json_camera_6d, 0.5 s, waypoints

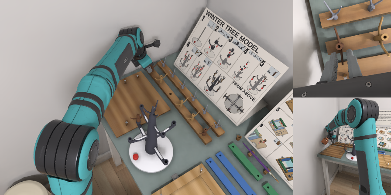R 6 -134 1182, 29 40 87, 52 69 -50, 20. Base. Camera 925, 0 -58 -81
{"arm": {"position": [0.006, -0.134, 1.182], "rotation": [0.801, -0.598, 0.005, 0.521, 0.694, -0.498], "gripper": 0.020}, "base": [0.000, 0.000, 0.000]}

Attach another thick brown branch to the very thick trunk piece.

{"arm": {"position": [0.006, -0.135, 1.183], "rotation": [0.802, -0.598, 0.006, 0.521, 0.693, -0.498], "gripper": 0.000}, "base": [0.000, 0.000, 0.000]}
